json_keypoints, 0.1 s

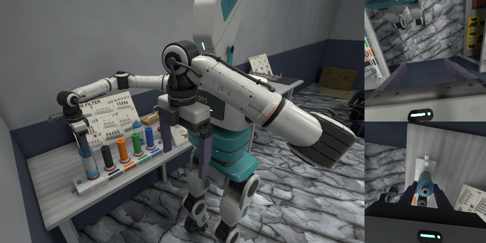R 535 -367 982, 0 0 -100, -1 -100 0, 56. L 406 170 1186, 0 0 -100, 0 100 0, 128. Base. Camera 669 468 1516, -58 -66 -48, -74 67 -2
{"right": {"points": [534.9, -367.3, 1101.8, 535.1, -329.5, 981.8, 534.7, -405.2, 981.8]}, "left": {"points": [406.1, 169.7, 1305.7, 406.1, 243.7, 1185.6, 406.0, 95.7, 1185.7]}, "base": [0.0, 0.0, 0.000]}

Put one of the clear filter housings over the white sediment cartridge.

{"right": {"points": [534.9, -367.3, 1097.8, 535.1, -334.5, 977.8, 534.8, -400.2, 977.8]}, "left": {"points": [406.0, 169.9, 1305.6, 406.0, 243.8, 1185.6, 406.0, 95.8, 1185.7]}, "base": [-0.1, 0.0, 0.000]}
